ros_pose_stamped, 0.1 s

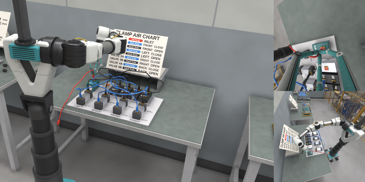R 610 -90 972, -30 15 -94, 54 -79 -29, 2, tips 0 -7 201, 5 2 199, -9 6 201. Base. Camera -1053 -671 1803, 86 14 -48, 18 -98 5
pose: {position: {x: 0.6103, y: -0.0903, z: 0.9722}, orientation: {x: -0.939, y: -0.300, z: 0.120, w: 0.117}}
gripper: {position: 0.0023}
thumb: {thumb_x: 0.0000, thumb_y: -0.0069, thumb_z: 0.2008}
index: {index_x: 0.0046, index_y: 0.0023, index_z: 0.1989}
middle: {middle_x: -0.0086, middle_y: 0.0062, middle_z: 0.2011}
base: {forward: 0.0000, left: 0.0000, turn_left: 0.000}

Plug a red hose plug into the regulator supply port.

pose: {position: {x: 0.6099, y: -0.0904, z: 0.9678}, orientation: {x: -0.939, y: -0.300, z: 0.120, w: 0.117}}
gripper: {position: 0.0000}
thumb: {thumb_x: 0.0000, thumb_y: 0.0035, thumb_z: 0.1967}
index: {index_x: -0.0044, index_y: -0.0025, index_z: 0.1955}
middle: {middle_x: 0.0038, middle_y: -0.0018, middle_z: 0.1960}
base: {forward: 0.0001, left: 0.0000, turn_left: 0.000}
